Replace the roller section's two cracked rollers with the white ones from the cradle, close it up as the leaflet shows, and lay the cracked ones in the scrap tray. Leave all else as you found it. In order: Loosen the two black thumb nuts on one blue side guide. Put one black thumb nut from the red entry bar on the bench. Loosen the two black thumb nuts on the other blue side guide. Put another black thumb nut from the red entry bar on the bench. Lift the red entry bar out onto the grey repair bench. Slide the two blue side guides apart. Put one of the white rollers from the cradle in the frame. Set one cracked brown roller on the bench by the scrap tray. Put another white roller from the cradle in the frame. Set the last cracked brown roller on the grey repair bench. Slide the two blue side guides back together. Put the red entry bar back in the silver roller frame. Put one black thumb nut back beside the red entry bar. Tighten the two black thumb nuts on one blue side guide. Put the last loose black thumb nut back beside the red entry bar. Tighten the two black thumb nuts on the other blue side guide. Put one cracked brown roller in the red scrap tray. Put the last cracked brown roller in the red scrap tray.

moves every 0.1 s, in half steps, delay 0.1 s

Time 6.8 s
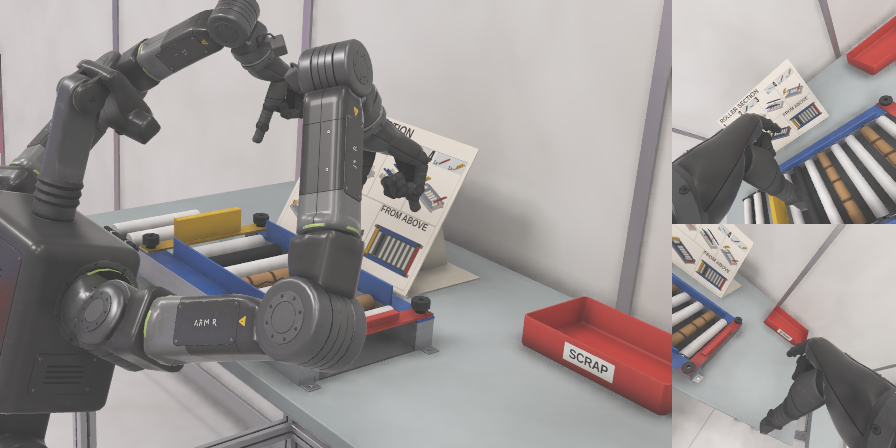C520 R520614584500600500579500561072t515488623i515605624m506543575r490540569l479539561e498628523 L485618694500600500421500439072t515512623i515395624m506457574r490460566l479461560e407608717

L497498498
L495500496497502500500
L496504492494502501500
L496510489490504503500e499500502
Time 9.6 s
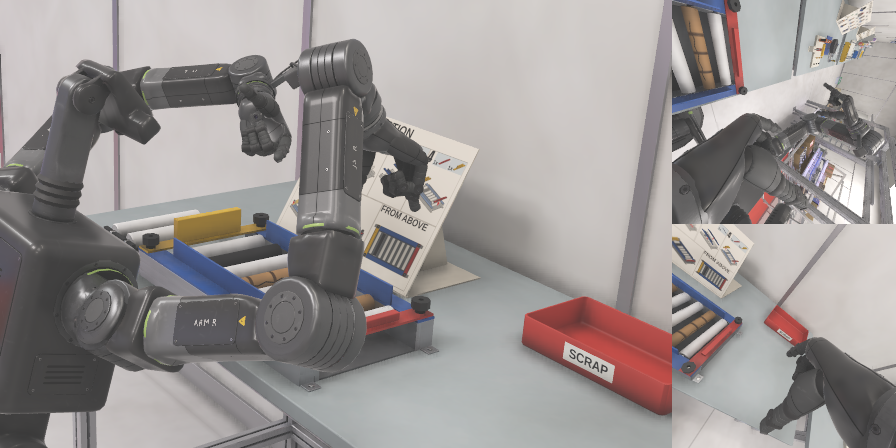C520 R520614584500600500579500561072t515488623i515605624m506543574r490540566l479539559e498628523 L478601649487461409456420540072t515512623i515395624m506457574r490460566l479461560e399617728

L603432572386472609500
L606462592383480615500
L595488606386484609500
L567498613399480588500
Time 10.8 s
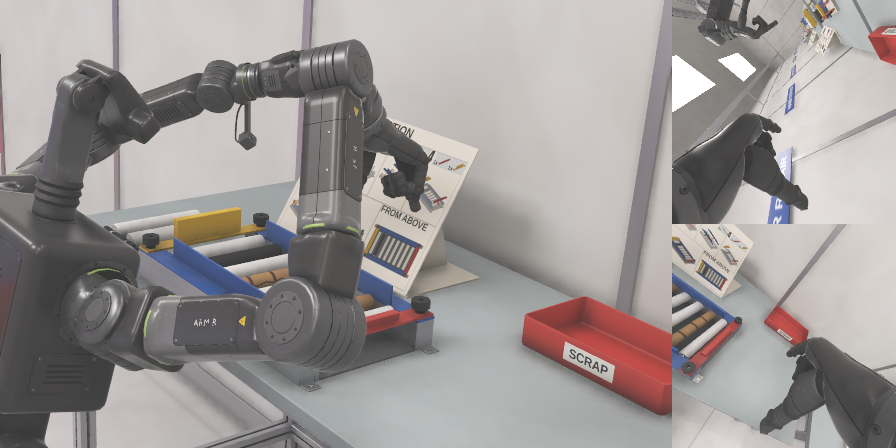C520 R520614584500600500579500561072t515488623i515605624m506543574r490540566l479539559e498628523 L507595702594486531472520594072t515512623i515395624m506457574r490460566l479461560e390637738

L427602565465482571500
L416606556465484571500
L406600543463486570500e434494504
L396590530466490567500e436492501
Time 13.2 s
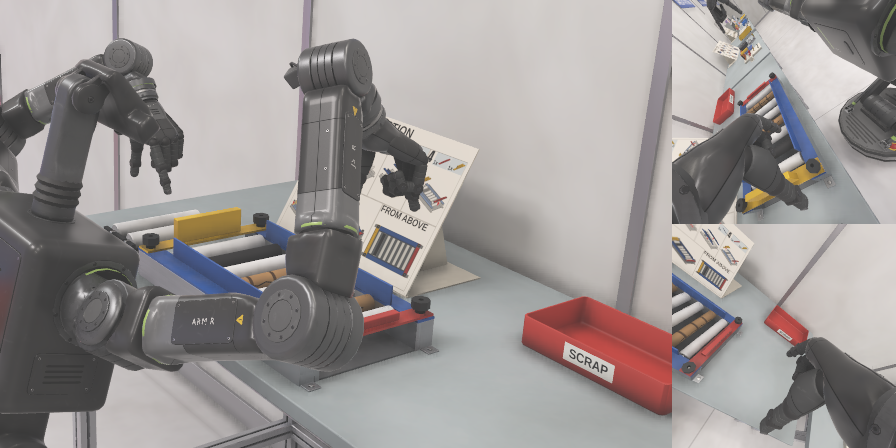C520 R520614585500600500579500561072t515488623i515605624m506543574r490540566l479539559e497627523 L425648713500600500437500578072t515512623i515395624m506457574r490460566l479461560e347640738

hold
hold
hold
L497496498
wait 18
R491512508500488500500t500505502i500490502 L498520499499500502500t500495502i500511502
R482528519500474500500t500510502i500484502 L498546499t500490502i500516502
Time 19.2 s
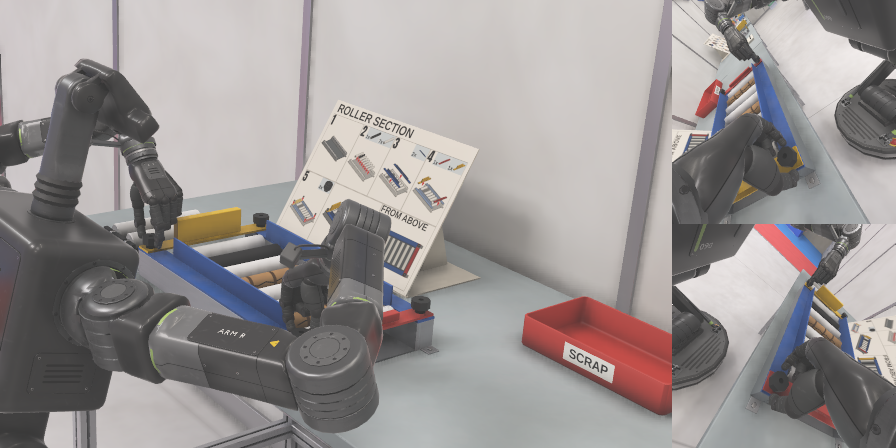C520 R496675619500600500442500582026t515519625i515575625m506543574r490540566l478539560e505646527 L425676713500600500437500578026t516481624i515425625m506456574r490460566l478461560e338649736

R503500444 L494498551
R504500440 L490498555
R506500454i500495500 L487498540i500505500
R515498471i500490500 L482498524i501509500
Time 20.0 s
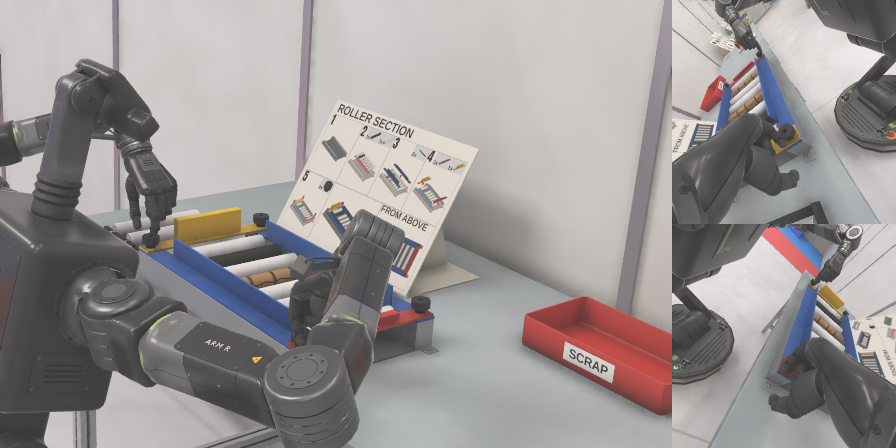C520 R500675608500600500442500581022t515519625i517568625m506543574r490540566l478539560e499649518 L420675723500600500436500577023t515482624i515430624m506457574r490460566l478461560e335650735

R520500536i498506501 L482502458i501496501
R508500539i497511501 L495502458i501491502
R497502536i497515502 L505502464i500488502
R482502527i497517502 L516500477i499486502
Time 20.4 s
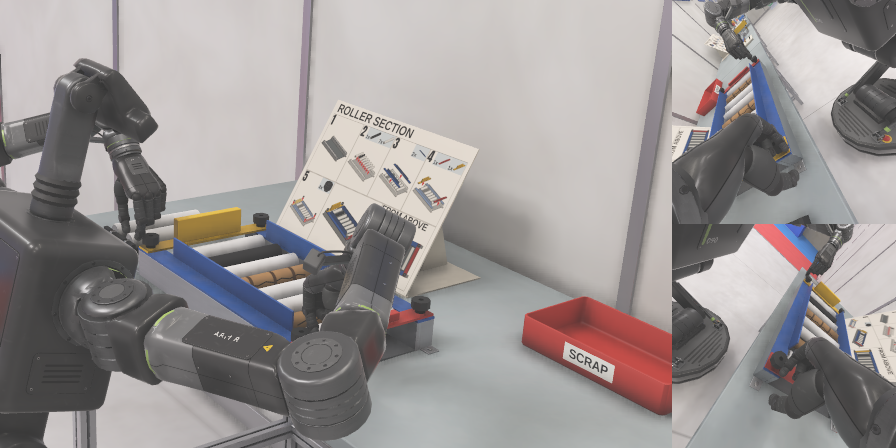C520 R504675614500600501442500582019t515519625i516562623m506543574r490540566l478539560e503647524 L417675716500600500437500577021t516481624i517435624m506456574r490460566l478461560e331650733

R472502514i498518502 L521498489i498487501
R468500495i499512501 L526498502i498490501
R469498484 L528498516i498492501e523490513
R475498473i501497500 L524498528500498500500i498497500e521490509
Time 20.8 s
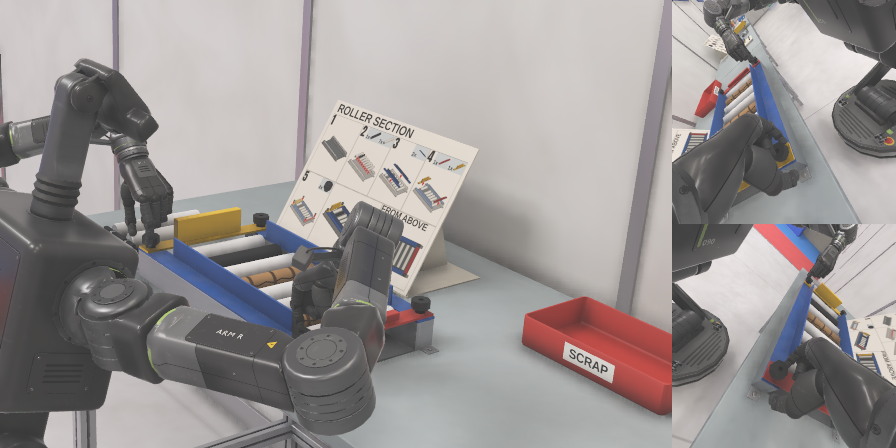C520 R499675616500600500442500582029t515519625i513583626m506544574r490540566l478539560e504646525 L421675714499600499437500578028t515481624i516420626m506456574r490460566l478461560e335650735

R481498465i502493500 L516496535i498502500
R491496463i503490500 L505498536i498506499
R500498464i503487499 L493498532i499509499
R512498474i501485499 L483498522i500511499
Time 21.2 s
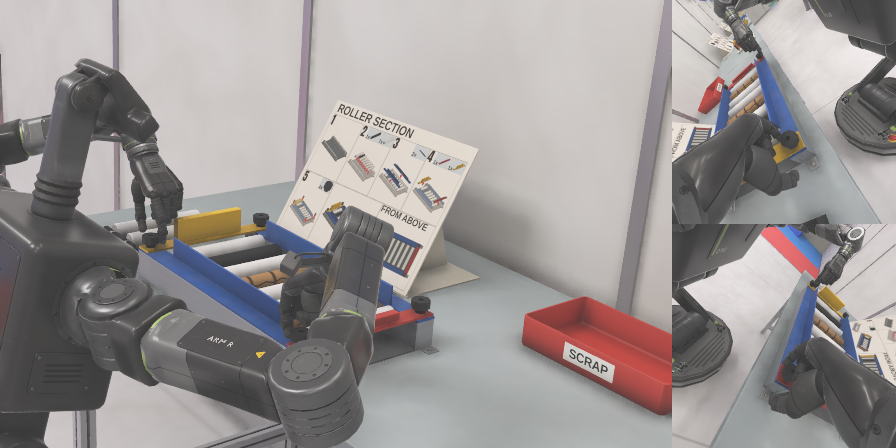C520 R496675611500600501442500582031t515519625i515584626m506544574r490540566l478539560e500648520 L424675721499600499437500577031t515482624i513415626m506456574r490460566l478461560e338649736

R524498486i500487498 L475498509i502511500
R529498502i499492499 L472498494i502511500
R528498516 L469498478i502509500
R524498528i499501500 L471500462i502505500
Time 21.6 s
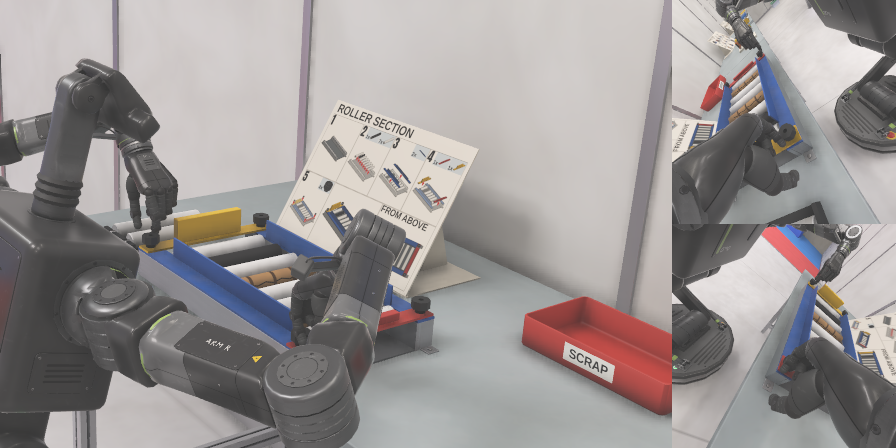C520 R501675609500600500442500582021t515519625i517565624m506544574r490540566l478539560e500648519 L419675722500600499436500577022t515482624i515432624m506457574r490460566l478461560e334650734

R517498536i498506501 L480502457i501498500
R506500538i498511502 L495502458i501493501
R497502536i497515503 L507502465i500489502
R483502525i498518503 L516500477i499486502
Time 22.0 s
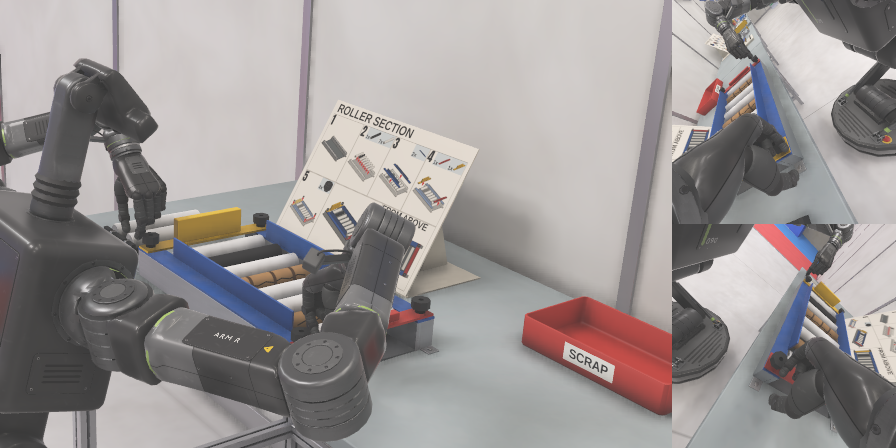C520 R504675614500600501443500582019t515519625i516562623m506543574r490540566l478539560e503647524 L417675716499600499436500577020t515481624i517436624m506456574r490460566l478461560e331650733

R472502514i498519502 L521500489i498485502
R467500497i499513501 L526498502i498488501
R469498484i500507500 L528498516i498489500
R476498472i501499500 L524498528i498496500
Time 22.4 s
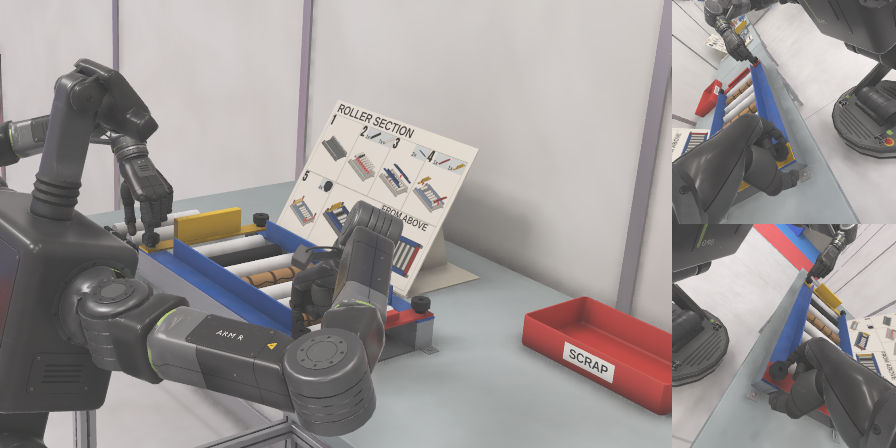C520 R499675616500600500442500582029t515519625i514582626m506544574r490540566l478539560e504647526 L421675714499600499437500577028t515481624i516420626m506456574r490460566l478461560e335650735

R481498465i502493500 L517498536i498501500
R491498463i502489500 L505498536i498505500
R501496466i502487500 L494498531i499509500
R512498474i501486499 L483498519i500511499
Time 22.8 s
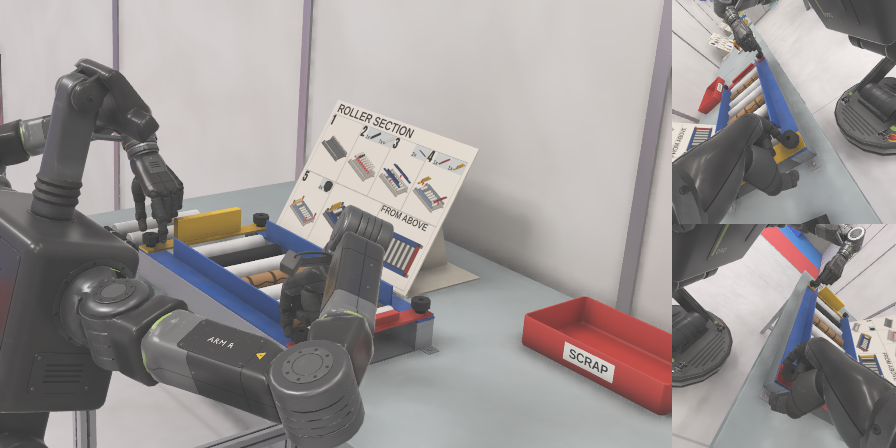C520 R496675611500600501442500582031t515519625i515584626m506544574r490540566l478539560e501648520 L424675721499600499437500577030t515482624i513416626m506456574r490460566l478461560e338649736

R524498486i500487499 L477498507i501510499
R529498502i500491499 L472498494i502511499
R529498515i499495499 L469498478i502509500
R524498528e522486527 L471498462i502505500
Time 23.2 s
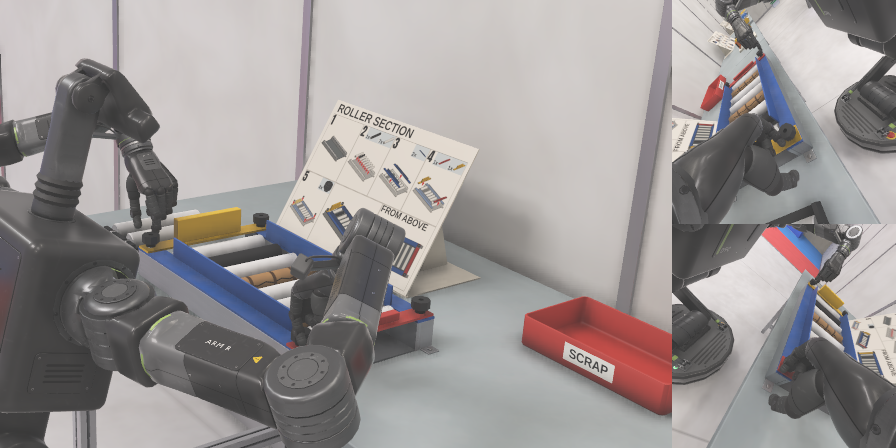C520 R500675609500600500442500582022t515519625i517567625m506544574r490540566l478539560e499649519 L420675723500600499435500576024t515482624i514428624m506457574r490460566l478461560e335650735

R519498535i498505500e522484530 L480500457i501498501
R509500537i497510502 L495502458i500492502
R499502537i497515503 L505502464i499489502
R485502526i497518503 L517502475i499487502
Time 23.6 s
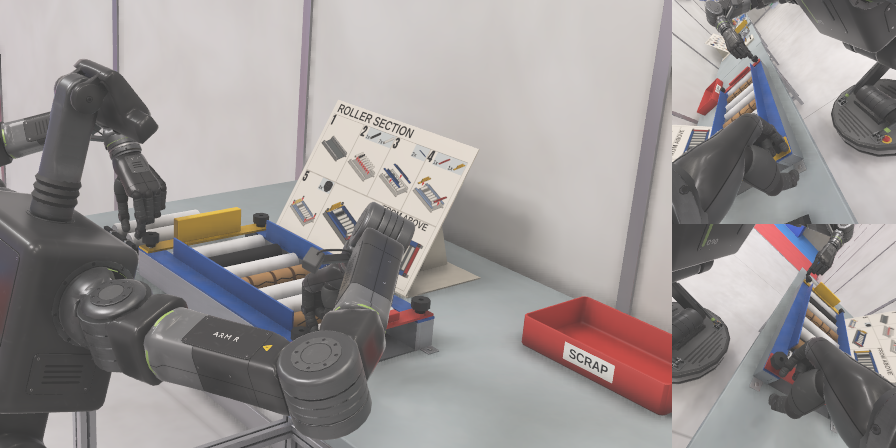C520 R504674614500600501442500582019t515519625i516561623m506543574r490540566l478539560e503647524 L417675716499600499436500577020t515481624i516436624m506457574r490460566l478461560e332651733

R473502515i498520502 L525500484i498486501
R467500497i499515501 L536498490i498488501e531488516
R468498483i500509500 L543498490i497490500e538484517
R476496472500500500500i501501500 L532498492i498496500
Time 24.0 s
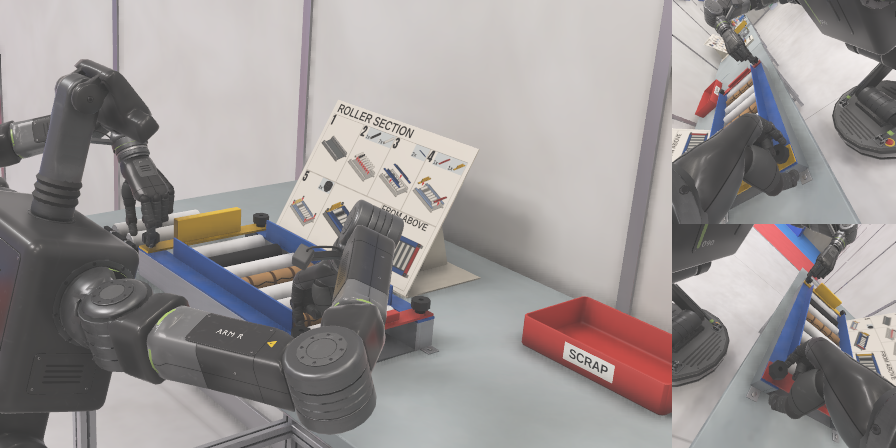C520 R499675617500600500442500582029t515519625i513582625m506544574r490540566l478539560e504646526 L422675713499600499437500577028t515481624i515421626m506456574r490460566l478461560e335650735

R483498464i501494500 L513498493i500503500
R489498461i502490500 Li501505500
R500498464i502487500 Li501505500
R514498475i502486500
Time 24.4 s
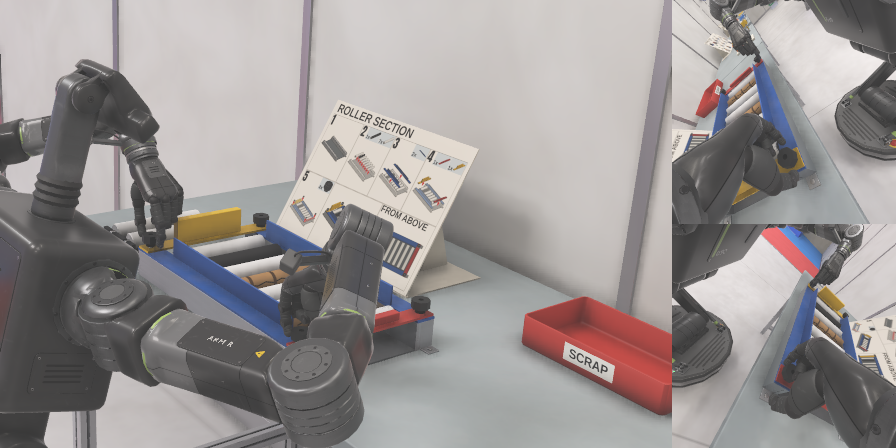C520 R496675610500600500442500582030t515519625i515584626m506544574r490540566l478539560e500648520 L425675712499600499436500577027t515482624i515422626m506456574r490460566l478461560e339648736

R525498487i501487499 Li500502500
R530498503i500492499
R528498516 L500498500
R524498528i499501500
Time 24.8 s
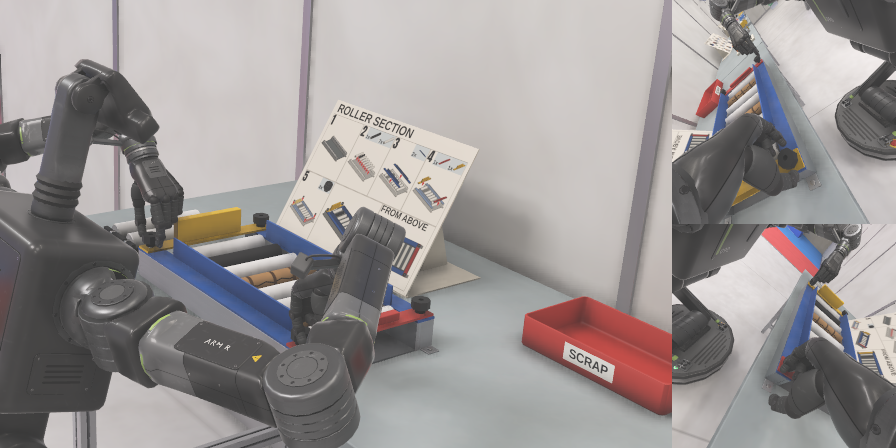C520 R501675609500600500442500582022t515519625i517567624m506544574r490540566l478539560e500648520 L425675712499600499437500577026t515482624i515425626m506456574r490460566l478461560e339648736

R517498536i498505501
R508500539i497509502
R496500538i497513502
R482500527i497516502
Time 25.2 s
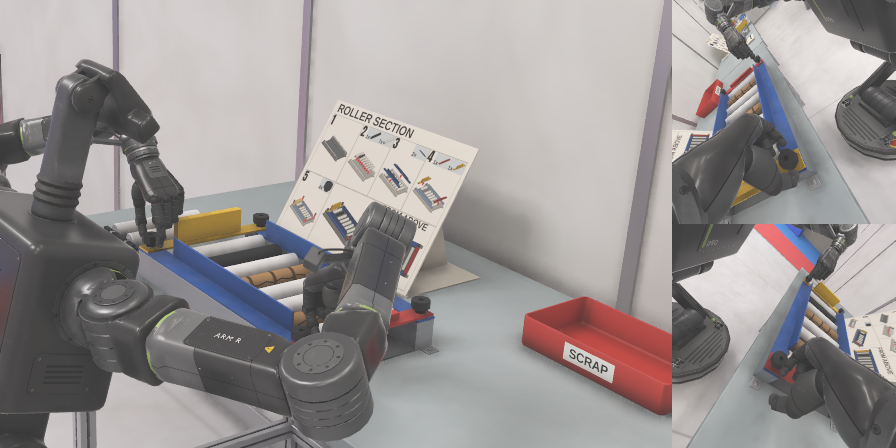C520 R504674614500600500443500582020t515519625i516563624m506544574r490540566l478539560e503647524 L425675712499600499437500577026t515482624i515425626m506456574r490460566l478461560e339648736

R471500515i498516501
R460498509i499512501
R453498509i500507500
R467498507i501499500e502492504
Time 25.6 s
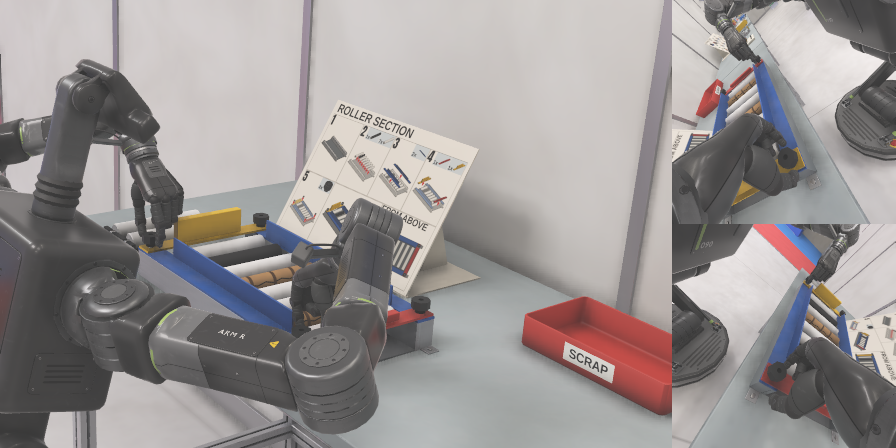C520 R498674618500600500442500582029t515519625i513581626m506544574r490540566l478539560e505646526 L425675712499600499436500577026t515482624i515425626m506456574r490460566l478461560e339648736

R485498503i502495500e500492503
Ri501494500
hold
hold
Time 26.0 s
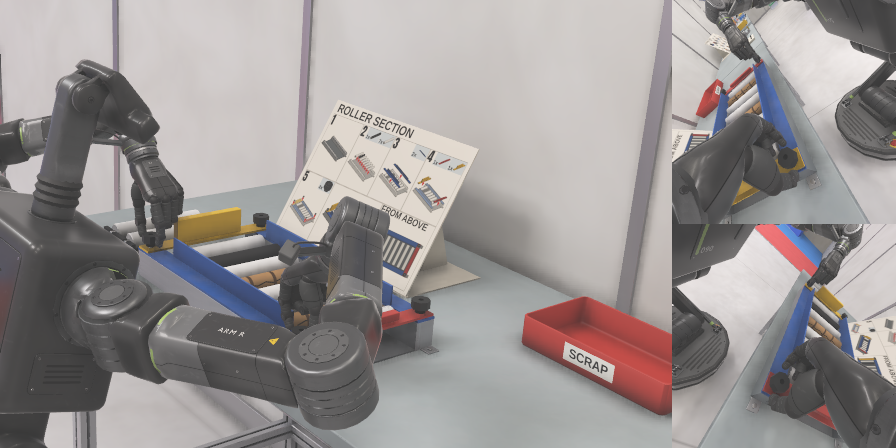C520 R495675619500600500442500582027t515519625i515577626m506544574r490540566l478539560e505645527 L425675712499600499436500577026t515482624i515425626m506456574r490460566l478461560e339648736

R502500471i500499500
R506502446
R508500441
R508500453
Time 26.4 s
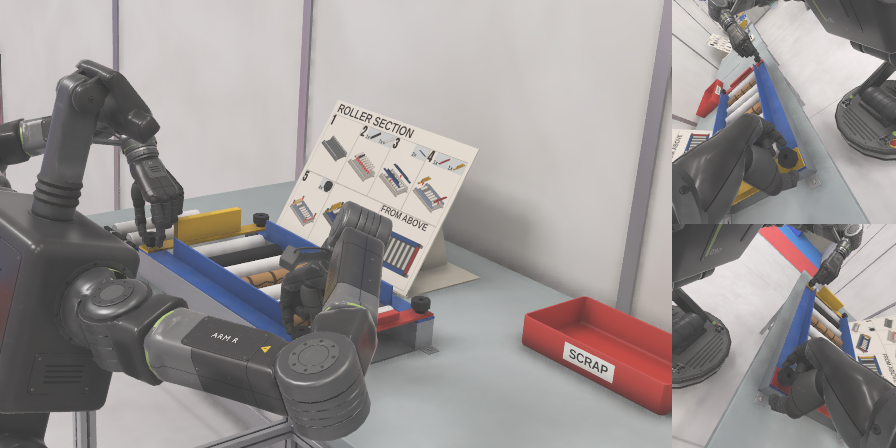C520 R496675613500600501442500582029t515519625i514582626m506544574r490540566l478539560e502647523 L425675712499600499437500577026t515482624i515425626m506456574r490460566l478461560e339648736

R518500471i501491500
R525500487i500490499
R529500502i500491499
R529498518i499494499
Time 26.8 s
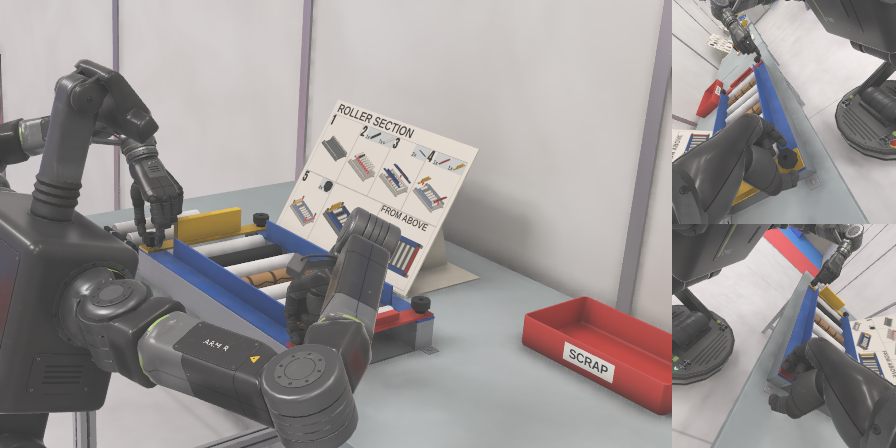C520 R499675608500600500442500581026t515519625i517574626m506544574r490540566l478539560e499649518 L425675712499600499436500577026t515482624i515425626m506456574r490460566l478461560e339648736

R527498531
R521498539i498504500
R508500542i497509501
R493500538i497513502
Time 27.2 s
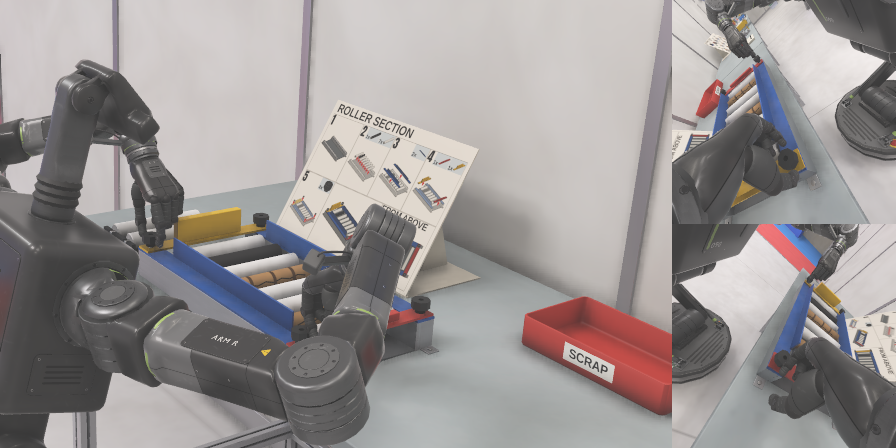C520 R504674612500600500442500582020t515519625i517563623m506544574r490540566l478539560e502647522 L425675712499600500437500577026t515482624i515425626m506456574r490460566l478461560e339648737

R482500527i497516502
R473500512i498515502
R470498497i499510501
R468498483i500506500
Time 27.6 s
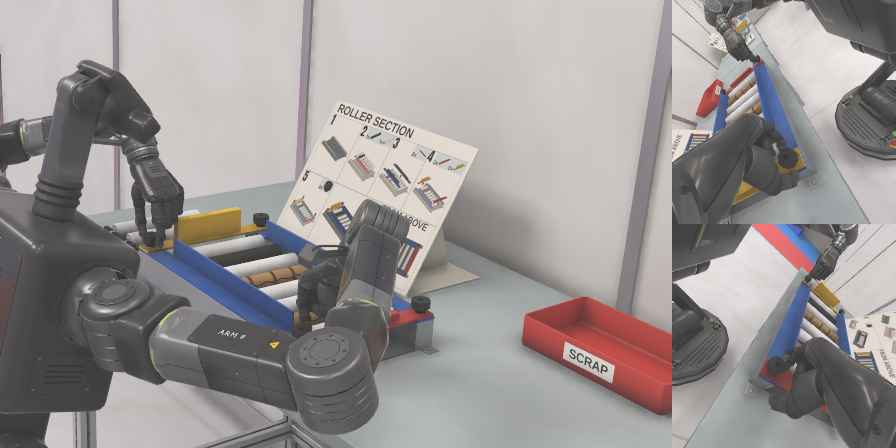C520 R501675617500600500442500582028t515519625i513579626m506544574r490540566l478539560e505647526 L425675712499600499436500577026t515482624i515425626m506456574r490460566l478461560e339648736

R474498472i501499500
R480498464i502495500
R491498463i503492500
R503498464i502489500
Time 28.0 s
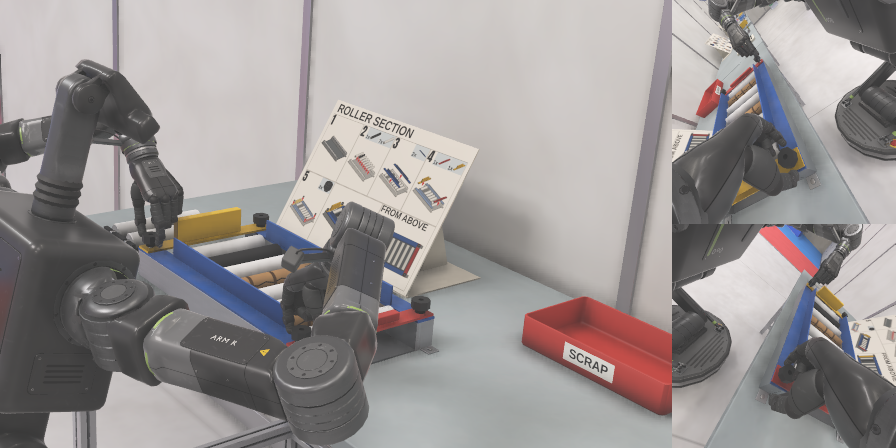C520 R496674612500600500442500582031t515519625i514585626m506544574r490540566l478539560e502648522 L425675712499600499436500577026t515482624i515425626m506456574r490460566l478461560e339648736

R515500474i502487499
R524500486i501487499
R529500502i500490499
R531498516i499494499e515488517
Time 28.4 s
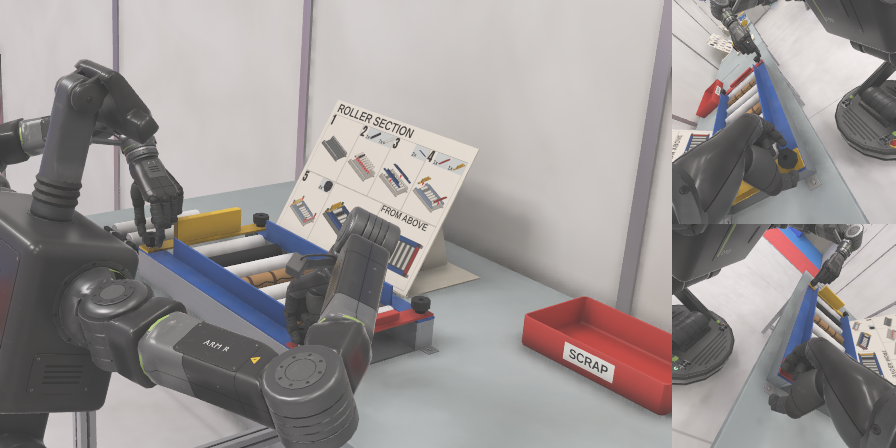C520 R499675608500600500442500582025t515519625i517573625m506544574r490540566l478539560e499649518 L425675712499600499437500577026t515482624i515425626m506456574r490460566l478461560e339648737

R528498529
R522498537i498504501
R508500539i498508502
R495500536i498512502
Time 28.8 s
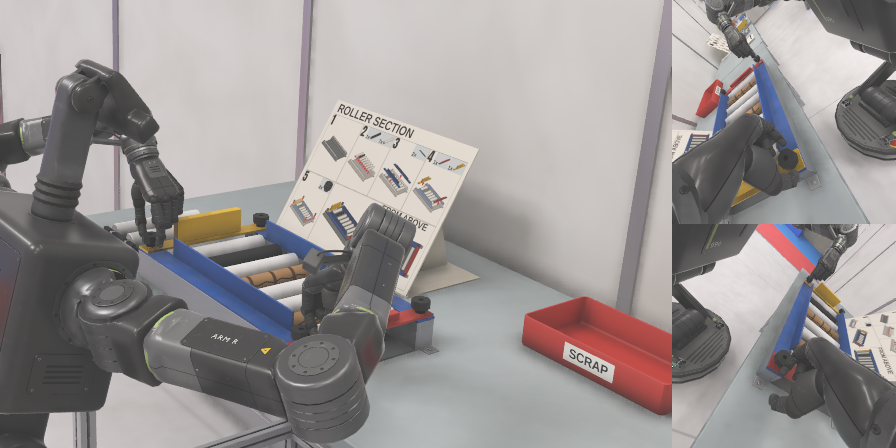C520 R504674614500600501442500582020t515519625i516563624m506543574r490540566l478539560e503647524 L425675712499600499437500577026t515482624i515425626m506456574r490460566l478461560e339648736

R480500525i498514502
R473500512i499511501
R471498495
R472498484i500503500
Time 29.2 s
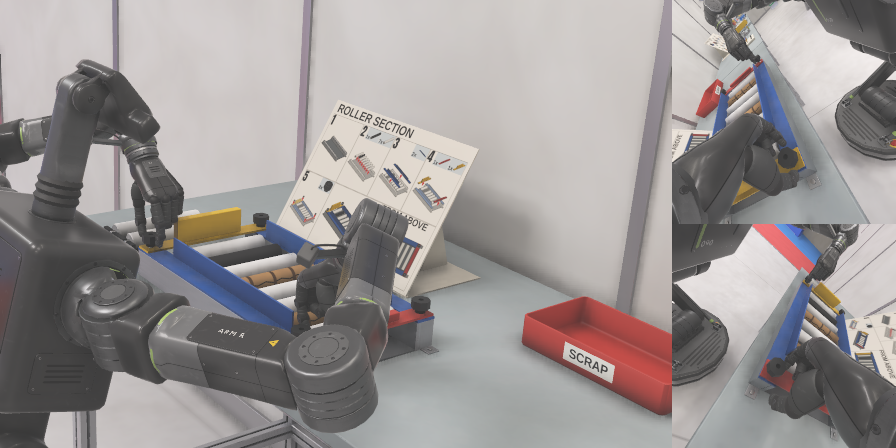C520 R501675617500600500442500582027t515519625i514578626m506544574r490540566l478539560e505646526 L425675712499600499436500577026t515482624i515425626m506456574r490460566l478461560e339648736

R476498472i500500499
R483500464i501497500
R492500461i501494500
R504498465i501490500
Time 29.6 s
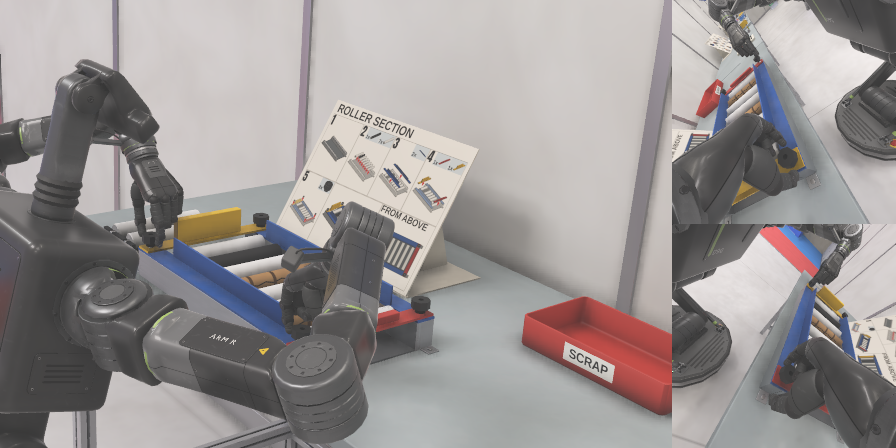C520 R496674612500600500442500582031t515519625i514585625m506544574r490540566l478539560e502647522 L425675712499600499436500577026t515482624i515425626m506456574r490460566l478461560e339648736

R516498477i500489500
R524500488i500492499
R528500504
R528498516
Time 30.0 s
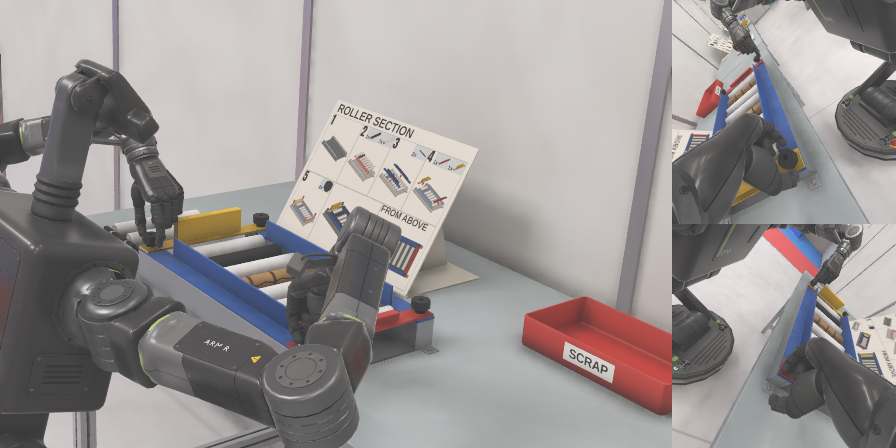C520 R499674608500600500442500582025t515519625i516572625m506544574r490540566l478539560e499649518 L425675712499600499437500577026t515482624i515425626m506456574r490460566l478461560e339648736

R525500530
R522502537i498506501
R523502538i498510502
R520502536i497514502e521486532
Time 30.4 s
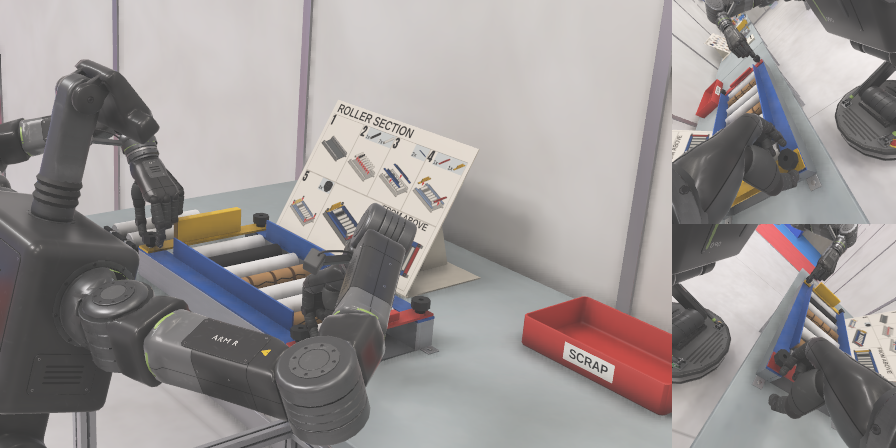C520 R504674613500600501442499582021t515519625i516565624m506544574r490540566l478539560e502648522 L425675712499600500437500577026t515482624i515425626m506456574r490460566l478461560e339648736

R496500538i499510501e518484532
R467496535i500502500e513484523
R444498517i501499500
R441498495
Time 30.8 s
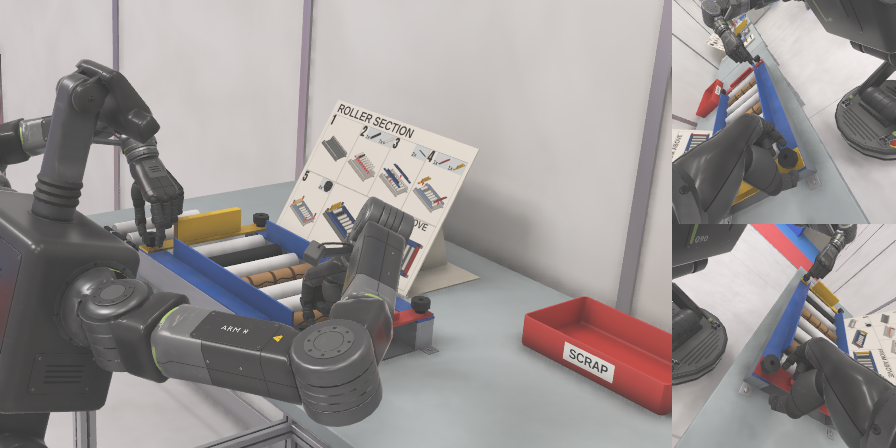C520 R502675620500600500442500582027t515519625i514577626m506544574r490540566l478539560e506645528 L425675712499600499436500577026t515482624i515425626m506456574r490460566l478461560e339648736

R459498488
R481498492i500499500
hold
Rt500503500i500497500
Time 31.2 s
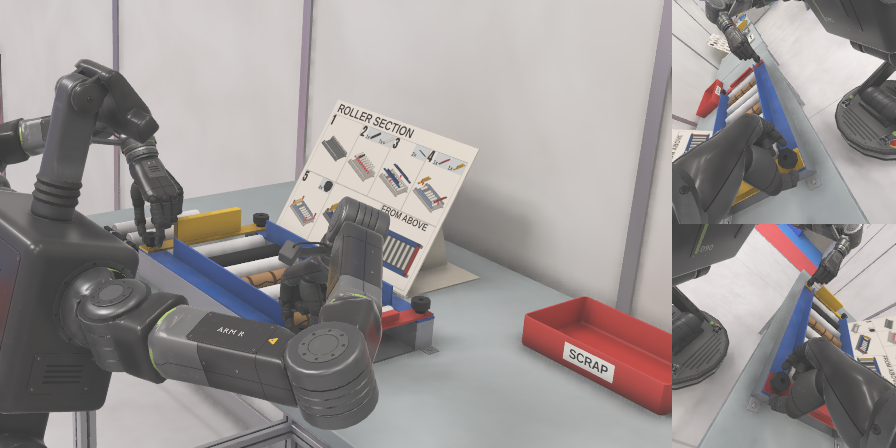C520 R495675619501600500442500582026t515519625i515576625m506544574r490540566l478539560e505645527 L425675712499600499436500577026t515482624i515425626m506456574r490460566l478461560e339648736

Rt500506500i500495500
Ri500495500
Rt500505500i500495500
Rt500505500i500495500
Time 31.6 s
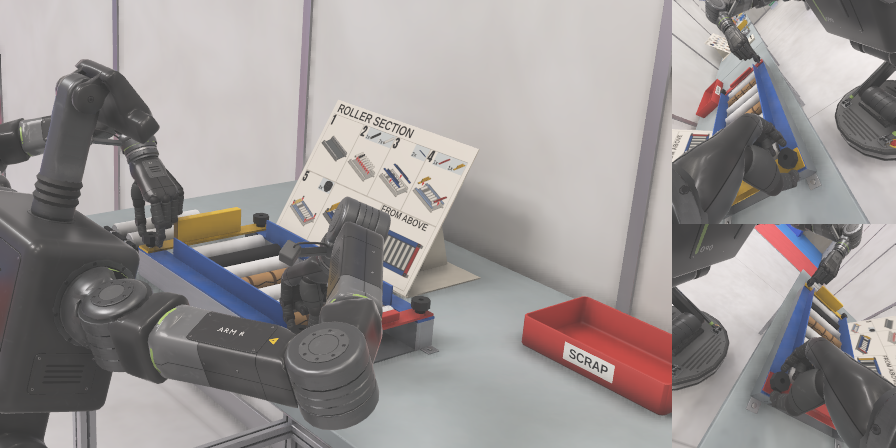C520 R496675619500600500442500582019t515524625i515571626m506543574r490540566l478539560e505645526 L425675712499600499437500577026t515482624i515425626m506456574r490460566l478461560e339648736

Rt500505500i500495500
Rt499500500i500494500
Rt500502499i500498499
R498498499t500508498i500493498m500500499r500500499l500500499
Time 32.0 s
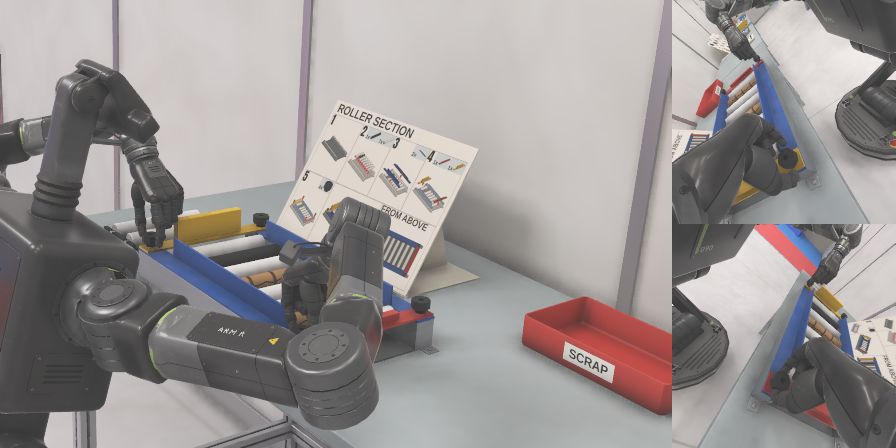C520 R496675619500600500442500582016t515525625i515567626m506543574r490540566l478539560e505645526 L425675712499600499437500577026t515482624i515425626m506456574r490460566l478461560e339648736

Rt501515496i501490497m500500497r500500497l501500497
R498496499t501517495i502486496
R498488499t501516496m500500497r500500497
R498480499m500500497r500500497l501500497
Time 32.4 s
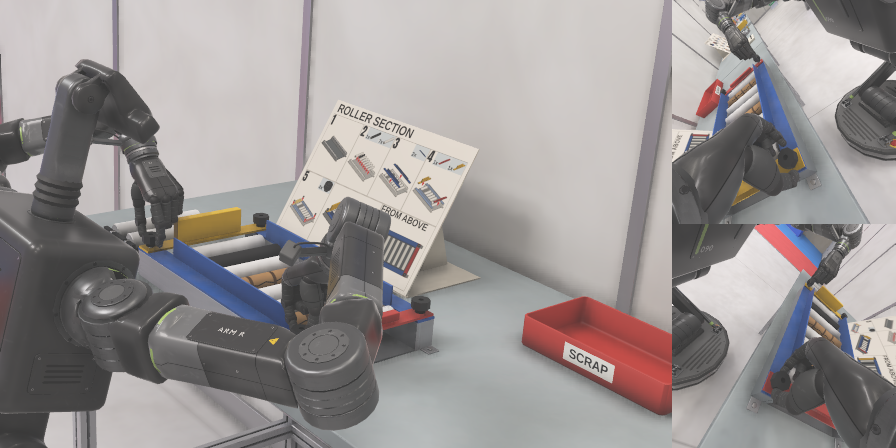C520 R496674619500600500442500582013t515527624i515567625m506544572r490540563l479539557e505645526 L425675712499600499436500577026t515482624i515425626m506456574r490460566l478461560e339648736

R498470499t502514496m500500497
R498466499m500500497r500500497
R498474499m500500497r500500497l500500498
hold
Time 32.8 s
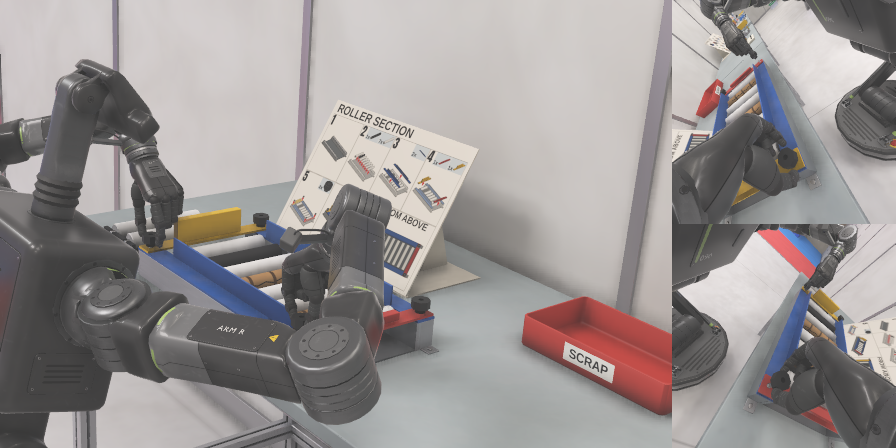C520 R496669619500600500442500582013t515528624i515567625m506544567r490540560l479539554e505644528 L425675712499600499436500577026t515482624i515425626m506456574r490460566l478461560e339648736

Rm500500497r500501497l500501498
hold
hold
R520498490500504500500m500501498r499501499l500501499
R545498481500510500500
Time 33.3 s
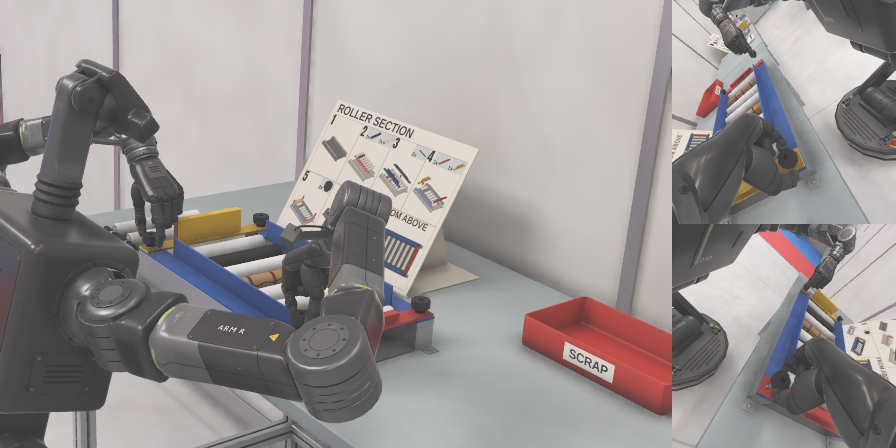C520 R496669619500600500442500582013t515528624i515567625m506544565r490541557l479540552e505644528 L425675712499600499436500577026t515482624i515425626m506456574r490460566l478461560e339648736

R573500471502516501500
R591500461502520501500r500502499l500501499
R601500457502522501500
R600504459500522500500
